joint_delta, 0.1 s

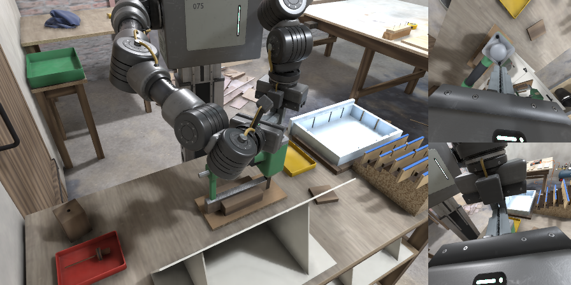R joints 88 11 -108 45 -8 95 -113, 583 -9 307, -64 75 -17, 76 65 0, 3. L joints 121 -5 -125 79 -58 37 -57, 563 15 266, 0 0 -100, 79 61 0, 3. Torso joints 756. Base. Camera 1093 -322 687, -75 25 -61, 31 95 1

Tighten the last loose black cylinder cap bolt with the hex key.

R502534517562490439503498 L502497495502508502473497 B500500500
